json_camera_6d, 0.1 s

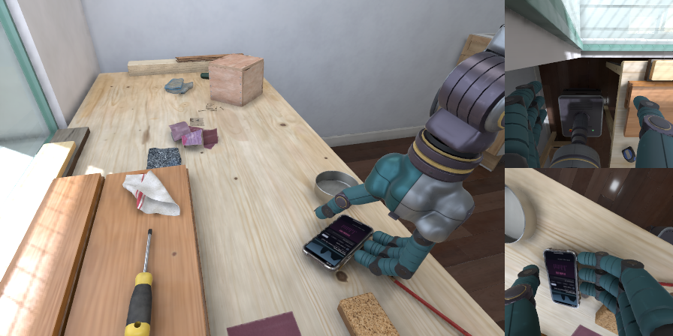R 245 168 569, -11 75 65, 66 55 -51, 92, tips 0 -130 227, 37 -10 216, 0 -9 217, -37 -9 216. L -261 378 -124, -2 82 57, -26 -56 79, 202, tips 0 120 232, 37 -117 234, 0 -117 234, -37 -117 234. Camera 480, 2 -82 -58
{"right": {"position": [0.245, 0.168, 0.569], "rotation": [0.743, -0.373, 0.555, 0.659, 0.550, -0.513], "gripper": 0.092, "thumb": [0.000, -0.130, 0.227], "index": [0.037, -0.010, 0.216], "middle": [0.000, -0.009, 0.217], "ring": [-0.037, -0.009, 0.216]}, "left": {"position": [-0.261, 0.378, -0.124], "rotation": [-0.967, 0.134, -0.218, -0.256, -0.558, 0.789], "gripper": 0.202, "thumb": [0.000, 0.120, 0.232], "index": [0.037, -0.117, 0.234], "middle": [0.000, -0.117, 0.234], "ring": [-0.037, -0.117, 0.234]}}

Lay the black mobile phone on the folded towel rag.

{"right": {"position": [0.245, 0.168, 0.569], "rotation": [0.743, -0.373, 0.555, 0.659, 0.549, -0.514], "gripper": 0.098, "thumb": [0.000, -0.133, 0.226], "index": [0.037, -0.010, 0.216], "middle": [0.000, -0.009, 0.216], "ring": [-0.037, -0.010, 0.216]}, "left": {"position": [-0.261, 0.378, -0.124], "rotation": [-0.967, 0.133, -0.219, -0.256, -0.559, 0.789], "gripper": 0.202, "thumb": [0.000, 0.120, 0.232], "index": [0.037, -0.117, 0.234], "middle": [0.000, -0.117, 0.234], "ring": [-0.037, -0.117, 0.234]}}
